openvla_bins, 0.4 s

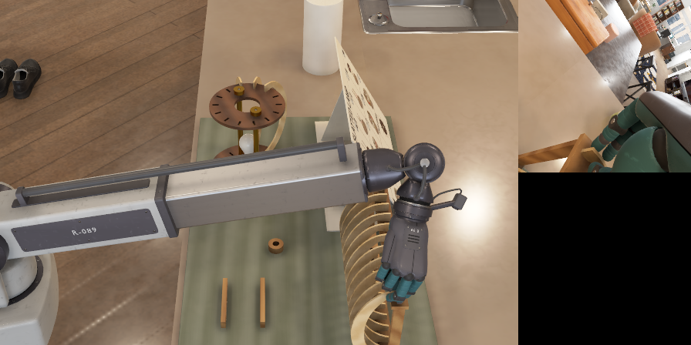R 236 206 1390, -26 73 63, -1 65 -76, 9, tips 15 35 122, 23 59 122, 6 60 123, -9 31 78, -18 32 71. Base. Camera 2233, -1 -76 -65

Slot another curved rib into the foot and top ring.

128 128 129 128 128 128 14 128 131 128 128 129 128 128 125 128 128 128 128 128 128 128 128 128 128
